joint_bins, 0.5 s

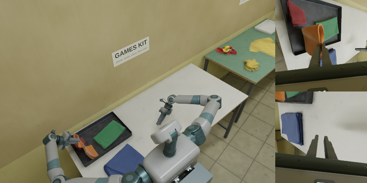R joints 52 71 -70 106 109 -60 20, 497 -326 147, -1 59 -81, 2 -81 -59, 20. L joints 70 49 -64 68 111 -80 19, 713 325 260, 7 -63 -77, 8 -77 63, 6. Torso joints 819. Base. Camera -316 425 1625, 59 -40 -70, -61 -79 -6

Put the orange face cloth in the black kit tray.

128 128 128 128 128 128 128 40 127 124 128 139 123 134 142 10 128 128 152 128
